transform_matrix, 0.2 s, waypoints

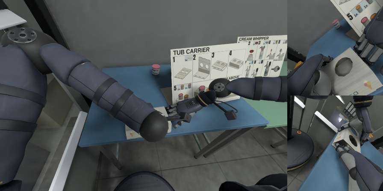R 370 -216 -8, 2 -1 -100, -5 100 -1, 30, tips 55 104 74, 27 144 97, 4 153 102, -18 145 97, -40 123 85. L 373 -48 30, 11 0 -99, -99 -7 -11, 96, tips 16 23 117, 22 -110 122, 4 -107 125, -12 -104 122, -28 -105 102. Base. Camera 128 -7 437, 70 -7 -71, -9 -100 0
right matrix: -0.999 -0.045 0.016 0.370 -0.046 0.999 -0.011 -0.216 -0.016 -0.011 -1.000 -0.008; gripper: 0.030; thumb: 0.055 0.104 0.074; index: 0.027 0.144 0.097; middle: 0.004 0.153 0.102; ring: -0.018 0.145 0.097; little: -0.040 0.123 0.085
left matrix: 0.073 -0.991 0.114 0.373 -0.997 -0.074 0.001 -0.048 0.007 -0.114 -0.993 0.030; gripper: 0.096; thumb: 0.016 0.023 0.117; index: 0.022 -0.110 0.122; middle: 0.004 -0.107 0.125; ring: -0.012 -0.104 0.122; little: -0.028 -0.105 0.102
base: 0.000 0.000 0.000

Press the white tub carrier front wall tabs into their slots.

right matrix: -0.999 -0.044 -0.001 0.369 -0.044 0.995 0.088 -0.219 -0.003 0.087 -0.996 -0.032; gripper: 0.016; thumb: 0.056 0.103 0.075; middle: 0.004 0.125 0.124
left matrix: 0.072 -0.990 0.125 0.377 -0.997 -0.071 0.011 -0.046 -0.002 -0.125 -0.992 0.024; thumb: 0.016 0.019 0.119; index: 0.021 -0.100 0.127; ring: -0.012 -0.103 0.121; little: -0.028 -0.107 0.101
base: 0.000 0.000 -0.001
